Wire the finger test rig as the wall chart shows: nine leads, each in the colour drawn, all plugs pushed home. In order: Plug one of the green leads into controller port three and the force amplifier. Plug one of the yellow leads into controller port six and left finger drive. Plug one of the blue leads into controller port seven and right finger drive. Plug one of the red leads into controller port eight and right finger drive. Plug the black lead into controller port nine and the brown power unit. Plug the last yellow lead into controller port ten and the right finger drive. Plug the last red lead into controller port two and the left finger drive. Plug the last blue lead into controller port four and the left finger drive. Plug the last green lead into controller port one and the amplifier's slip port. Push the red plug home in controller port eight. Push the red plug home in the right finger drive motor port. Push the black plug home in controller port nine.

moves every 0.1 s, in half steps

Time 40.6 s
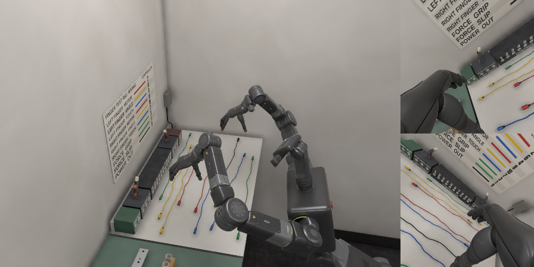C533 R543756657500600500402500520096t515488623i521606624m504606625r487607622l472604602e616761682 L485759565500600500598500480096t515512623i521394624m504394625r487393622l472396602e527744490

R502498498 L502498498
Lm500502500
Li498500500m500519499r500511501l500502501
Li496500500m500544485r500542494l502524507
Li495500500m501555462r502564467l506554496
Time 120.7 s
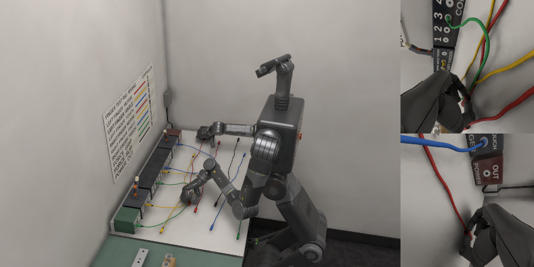C533 R507831752513576563403498523002t517534606i518559608m507544570r490540562l479540556e601789705 L485831599494576436600502494001t518465606i518440607m507456571r490460562l479460556e549801559

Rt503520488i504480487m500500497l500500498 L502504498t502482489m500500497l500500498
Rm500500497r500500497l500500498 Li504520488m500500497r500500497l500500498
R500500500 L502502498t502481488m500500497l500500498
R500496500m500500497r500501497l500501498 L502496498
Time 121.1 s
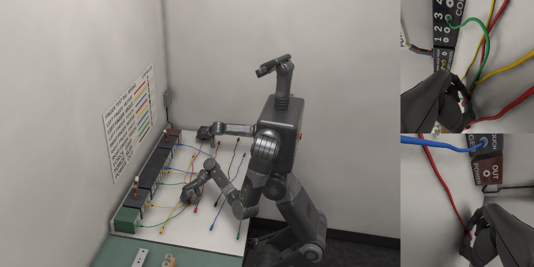C533 R507831752513576563403498523002t518534606i519559608m507544566r490540559l479540554e601789705 L485831599494576436600502494001t519464606i519440608m507456567r490460559l479460553e549801559

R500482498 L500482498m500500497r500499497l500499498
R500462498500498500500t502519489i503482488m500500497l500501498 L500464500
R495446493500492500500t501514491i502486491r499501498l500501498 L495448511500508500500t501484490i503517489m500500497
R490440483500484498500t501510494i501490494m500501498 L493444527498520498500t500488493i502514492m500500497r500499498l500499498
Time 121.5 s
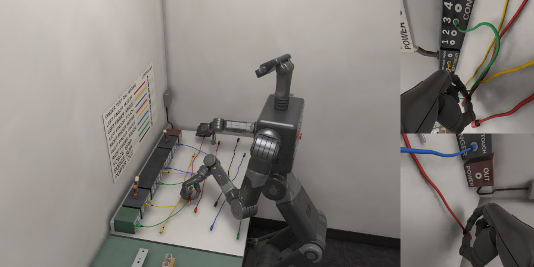C533 R507824751511577563402498519002t517535606i521558608m507544563r490542556l478542551e602787707 L485824600493576436600502490001t519465606i519440608m507456564r490459557l478459552e548800559

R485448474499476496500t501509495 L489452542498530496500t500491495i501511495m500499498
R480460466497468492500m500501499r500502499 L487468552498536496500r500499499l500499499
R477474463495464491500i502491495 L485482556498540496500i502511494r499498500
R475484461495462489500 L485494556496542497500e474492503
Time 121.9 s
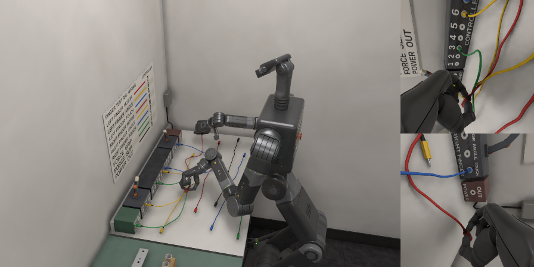C533 R503817746503577564400503501003t517534606i518558608m507545562r490543555l478542551e603783713 L482818609480575437595499469002t518465606i518441609m507455562r490458556l478458550e543799561

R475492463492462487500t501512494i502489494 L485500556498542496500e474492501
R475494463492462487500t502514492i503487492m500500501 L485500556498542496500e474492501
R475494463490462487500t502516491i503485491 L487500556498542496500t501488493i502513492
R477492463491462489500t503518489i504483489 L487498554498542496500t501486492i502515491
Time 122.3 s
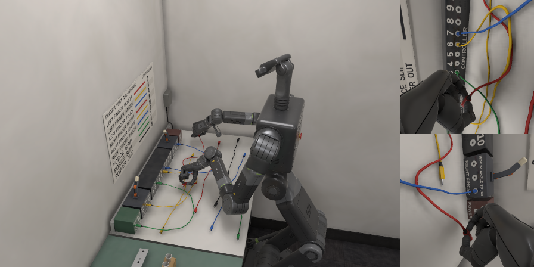C533 R497816738493581558405512471003t517534606i518558608m507545563r490543555l478542551e600778719 L479818623463574444580495440002t518465606i518441609m507455562r489457556l478458550e538798562

R477492465491462491500t503520488i504482487 L487500554497542494500t502484491i504516490
R477494465491464493500t503521487i504481486 L485498554498542496500t502482489i504518488
R477494463491464495500 L485500554498542496500t502480488i502520486
R477492463492462499500 L485498554499542496500t502481488i504519487
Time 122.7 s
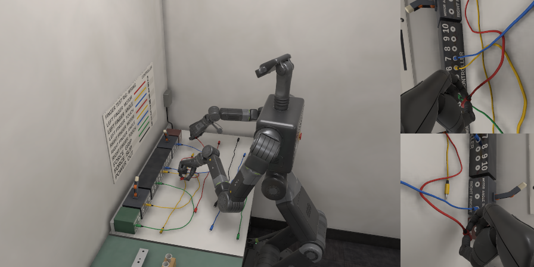C533 R492816730483584551416514448003t518534606i519558608m507545563r490543555l478542551e597774722 L475818634450574454560491420002t518465606i518441609m507455562r489457556l478458550e533796563

R477492463492462503500 L485498554499542494500t502480487i504520486
R479494464495462507500 L485498554498540496500t503479486i504521485
R479496464497464510500 L485500552498540496500
R479496462500462512500 L485498552498542496500
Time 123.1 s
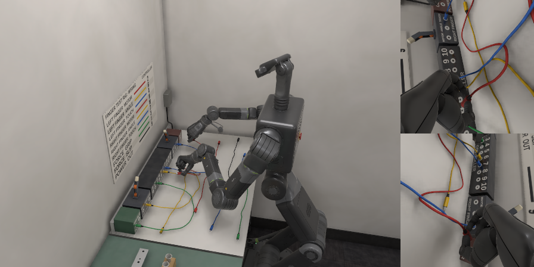C533 R487815723466584542432509427003t518534607i519558608m507545563r490543555l478542551e595771724 L472818646441574468535487407001t518465606i519441609m507455562r489457556l478458550e527792565

R479494462500462512500 L485498552497542494500
R479494464502462512500 L485498552498542496500
R479496462502462512500 L485498554499542496500
R477496463502462512500 L485496552499542496500
